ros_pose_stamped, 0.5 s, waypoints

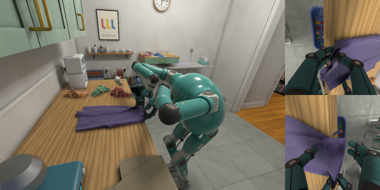R 400 -62 913, 35 0 -94, -94 0 -35, 79, tips 0 -48 145, 12 48 147, -12 47 146. L 402 60 905, 47 0 -88, 88 -1 47, 0, tips 0 10 146, 12 -5 148, -12 -4 147. Base. Camera 635 761 1433, -24 -86 -44, -97 26 3
right_pose: {position: {x: 0.4002, y: -0.0621, z: 0.9126}, orientation: {x: -0.694, y: 0.697, z: -0.127, w: 0.127}}
right_gripper: {position: 0.0789}
right_thumb: {thumb_x: 0.0000, thumb_y: -0.0484, thumb_z: 0.1454}
right_index: {index_x: 0.0115, index_y: 0.0477, index_z: 0.1465}
right_middle: {middle_x: -0.0115, middle_y: 0.0475, middle_z: 0.1463}
left_pose: {position: {x: 0.4022, y: 0.0604, z: 0.9054}, orientation: {x: 0.688, y: 0.684, z: 0.171, w: 0.170}}
left_gripper: {position: 0.0000}
left_thumb: {thumb_x: 0.0000, thumb_y: 0.0101, thumb_z: 0.1458}
left_index: {index_x: 0.0115, index_y: -0.0049, index_z: 0.1480}
left_middle: {middle_x: -0.0115, middle_y: -0.0041, middle_z: 0.1466}
base: {forward: 0.0000, left: 0.0000, turn_left: 0.000}

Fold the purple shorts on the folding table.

right_pose: {position: {x: 0.4236, y: -0.0594, z: 0.9695}, orientation: {x: -0.693, y: 0.696, z: -0.133, w: 0.131}}
right_gripper: {position: 0.0796}
right_thumb: {thumb_x: 0.0000, thumb_y: -0.0488, thumb_z: 0.1452}
right_index: {index_x: 0.0115, index_y: 0.0477, index_z: 0.1469}
right_middle: {middle_x: -0.0115, middle_y: 0.0483, middle_z: 0.1460}
left_pose: {position: {x: 0.4020, y: 0.0602, z: 0.9056}, orientation: {x: 0.689, y: 0.684, z: 0.170, w: 0.170}}
left_thumb: {thumb_x: 0.0000, thumb_y: -0.0198, thumb_z: 0.1278}
left_index: {index_x: 0.0115, index_y: 0.0202, index_z: 0.1339}
left_middle: {middle_x: -0.0115, middle_y: 0.0172, middle_z: 0.1345}
base: {forward: 0.0000, left: 0.0001, turn_left: 0.000}
